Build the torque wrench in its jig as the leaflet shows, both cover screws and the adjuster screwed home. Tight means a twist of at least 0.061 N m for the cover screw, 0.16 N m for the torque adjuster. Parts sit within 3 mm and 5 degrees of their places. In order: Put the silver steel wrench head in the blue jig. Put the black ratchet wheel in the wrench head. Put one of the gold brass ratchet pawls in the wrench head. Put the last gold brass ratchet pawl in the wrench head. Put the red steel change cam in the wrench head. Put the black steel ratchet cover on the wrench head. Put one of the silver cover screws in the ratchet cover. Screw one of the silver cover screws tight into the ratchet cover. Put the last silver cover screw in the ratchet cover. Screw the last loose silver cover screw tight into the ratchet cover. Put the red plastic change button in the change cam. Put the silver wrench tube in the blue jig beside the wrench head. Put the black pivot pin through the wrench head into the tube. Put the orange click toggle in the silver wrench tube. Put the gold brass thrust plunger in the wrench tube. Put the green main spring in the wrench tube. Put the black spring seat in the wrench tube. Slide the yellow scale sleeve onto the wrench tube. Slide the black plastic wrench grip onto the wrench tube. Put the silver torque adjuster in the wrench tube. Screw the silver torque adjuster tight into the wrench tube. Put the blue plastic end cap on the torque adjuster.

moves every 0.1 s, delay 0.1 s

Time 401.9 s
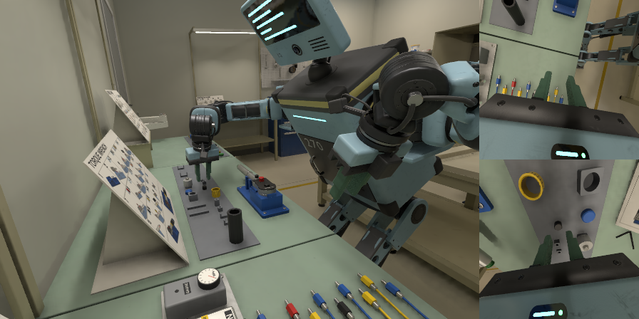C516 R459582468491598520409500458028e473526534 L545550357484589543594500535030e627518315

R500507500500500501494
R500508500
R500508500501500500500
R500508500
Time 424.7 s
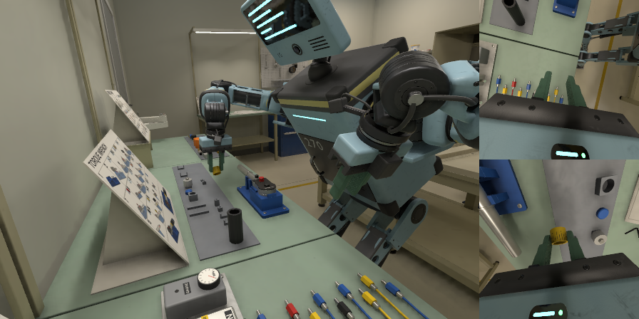C516 R472573470494600506409497459030e477504543 L545550357484589543594500535030e627517315

R501495517485501494500e525513542
R501495518485501494500
R501497518484501494500
R502497517484501494500
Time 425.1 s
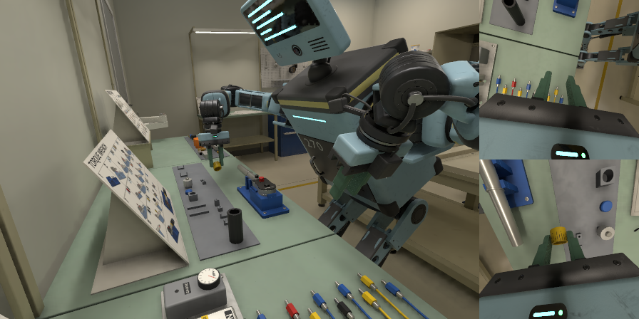C516 R472572478505598483408498461030e488510562 L545550357484589543594500535030e627518315

R505497517485501494500
R508499517485501494500
R510501516485501494500
R513503514485501494500
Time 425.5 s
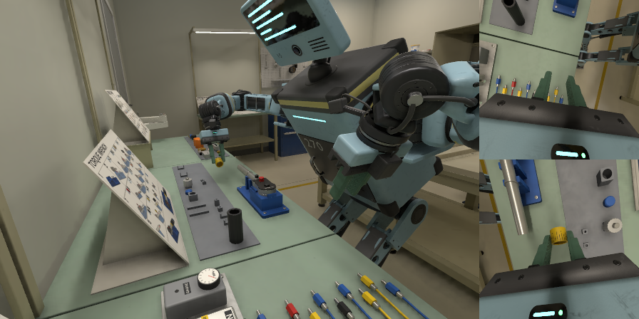C516 R474571486514591460407498463030e501517576 L545550357484589543594500535030e627518315

R515504513485501494500
R516504512485501494500
R517504511487501494500
R517506509491501496500
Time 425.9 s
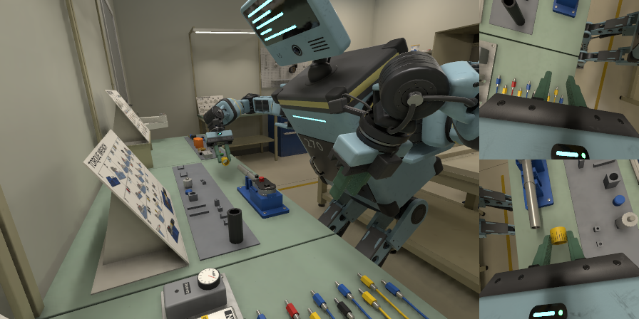C516 R480572492521577440406499465030e515522585 L545550357484589543594500535030e627518315

R518507506495500498500
R518509504
R515509499
R512508495
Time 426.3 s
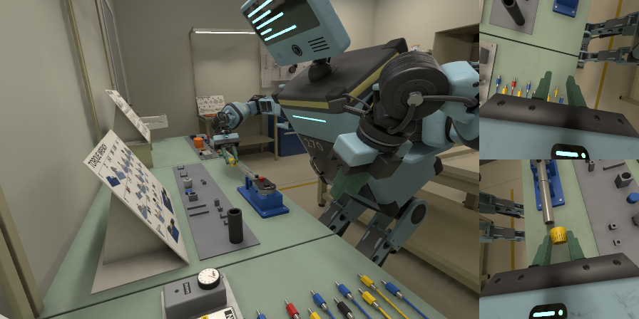C516 R488575495524571434406500466030e524524589 L545550357484589543594500535030e627518315

R508506494
R504503496
R502501498
hold
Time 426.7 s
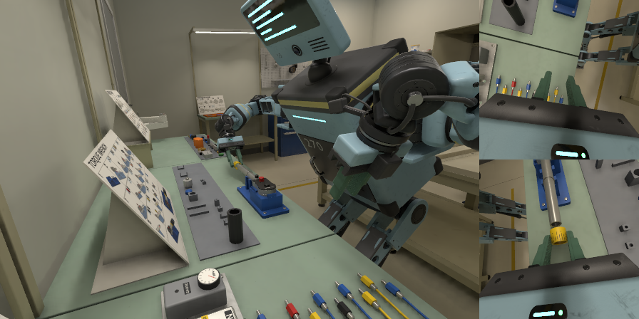C516 R492578493524571434406500466030e525524589 L545550357484589543594500535030e627518315

hold
R501500499
R502500498
R502500497
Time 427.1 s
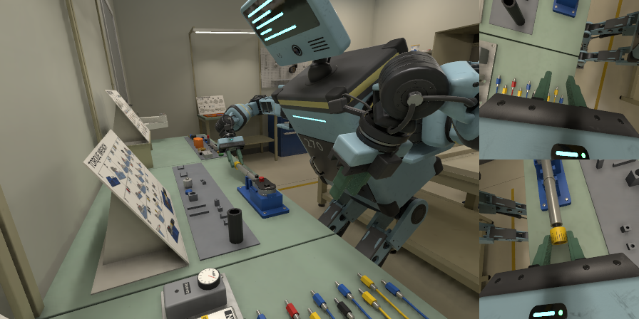C516 R492578493524571434406500466030e525524589 L545550357484589543594500535030e627518315

R502499496
R502499495
R501500496
R501500496
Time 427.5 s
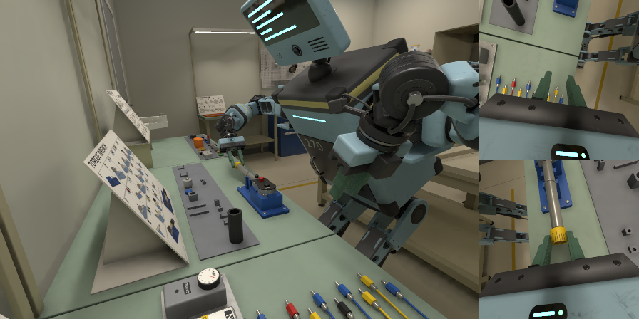C516 R493578491524571434406500466030e524524589 L545550357484589543594500535030e627518315

R502500496
R501500497
R501500497
R501500496
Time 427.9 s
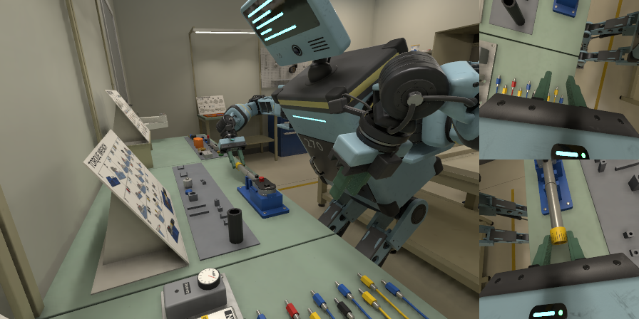C516 R494578490524571434406500466030e523524589 L545550357484589543594500535030e627518315

R501500497
hold
hold
R501500498
R501500496
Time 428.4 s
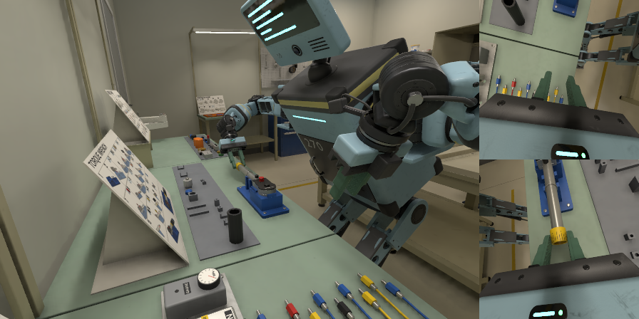C516 R494578489524571434406500466030e522524588 L545550357484589543594500535030e627518315

R501500494
R502500492
R503500490
R504500488
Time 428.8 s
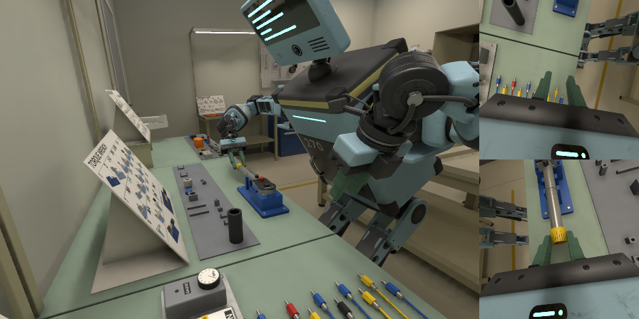C516 R495578486524571434406500466030e520524588 L545550357484589543594500535030e627518315

R504500488
R504500488
R504500488
R503499488
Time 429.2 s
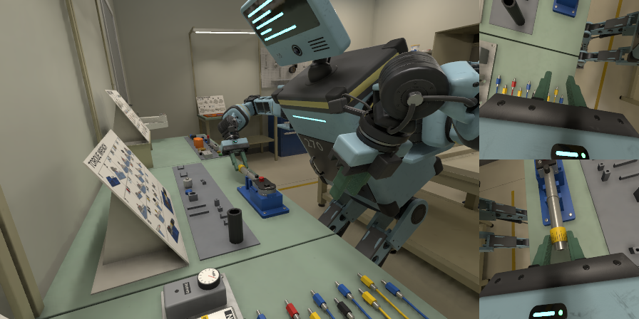C516 R497578481524571434406500466030e516524586 L545550357484589543594500535030e627518315

R503500488
R503500489
R504500489e488496494
R504500488
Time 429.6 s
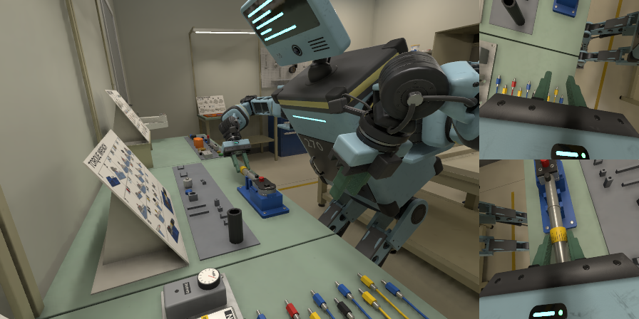C516 R498578476524571434406500466030e511524583 L545550357484589543594500535030e627518315

R503500488
R504500489
R504499490
R503499491
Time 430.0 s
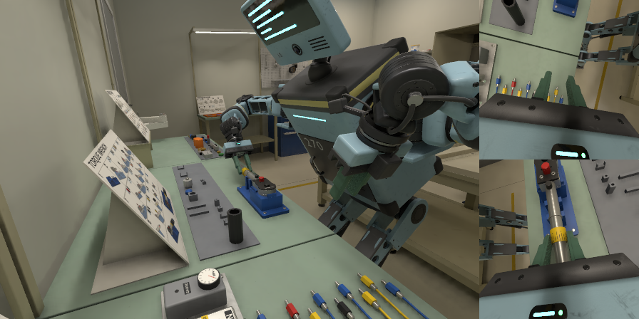C516 R500578470524571434406500466030e506522580 L545550357484589543594500535030e627517315

R501500494
R501501497
hold
R500500500
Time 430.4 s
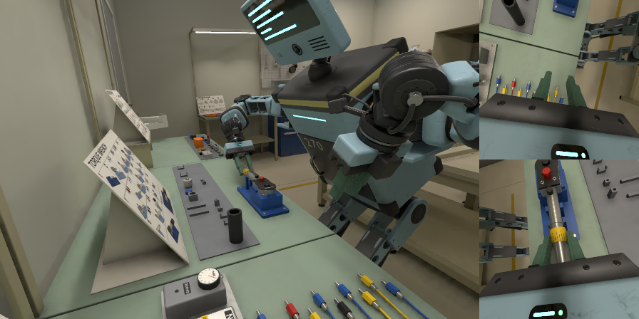C516 R501578468524571434406500466030e503522578 L545550357484589543594500535030e627517315

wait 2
R500500498
R501500497
R501500496
R501500495
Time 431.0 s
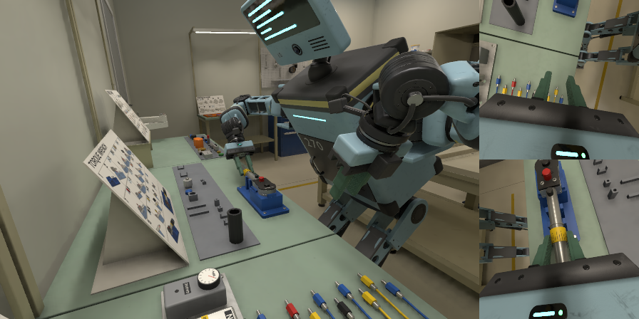C516 R501578467524571434406500466030e502522577 L545550357484589543594500535030e627517315

R501500496
R501500497
R501500498
R501500497
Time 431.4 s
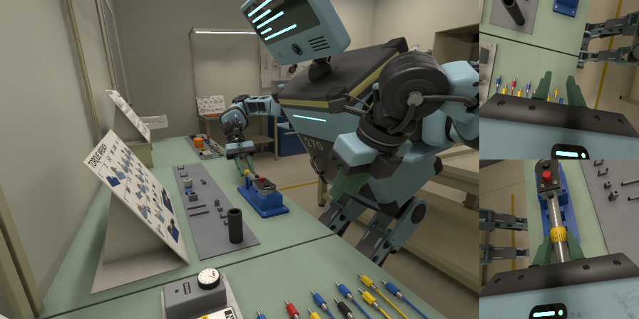C516 R502578465524571434406500466030e501522576 L545550358484589543594500535030e627517315

R501501496
hold
R501501496
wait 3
R501502495
